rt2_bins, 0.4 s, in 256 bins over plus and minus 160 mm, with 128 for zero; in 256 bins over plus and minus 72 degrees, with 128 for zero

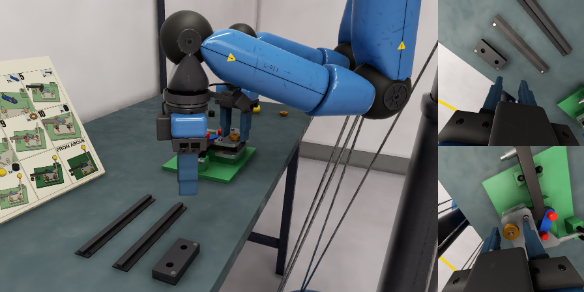R 333 43 89, 1 0 -100, 98 -18 1, 44. L 287 361 115, 0 0 -100, 57 -82 0, 32. Base. Camera 36 795 379, 38 -85 -37, -91 -42 3

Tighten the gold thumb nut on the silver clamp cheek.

0 128 128 128 128 128 128 143 128 128 128 128 128 128 168 128 128 128
